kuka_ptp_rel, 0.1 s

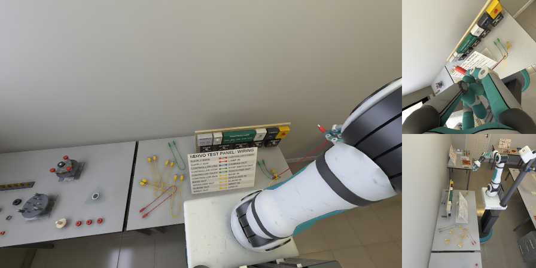R joints 78 2 117 41 75 97, 296 -350 1402, 59 26 -77, -80 27 -53, 14, tips 0 31 89, 5 -5 143, -1 -7 126, -6 3 143, 15 5 107. Torso joints 938. Base. Camera 13 175 1876, 59 -9 -80, -14 -99 0

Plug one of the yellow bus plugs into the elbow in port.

PTP_REL {A1 0.56, A2 0.74, A3 -1.16, A4 0.22, A5 -0.19, A6 1.03}
GRIP(24.0)
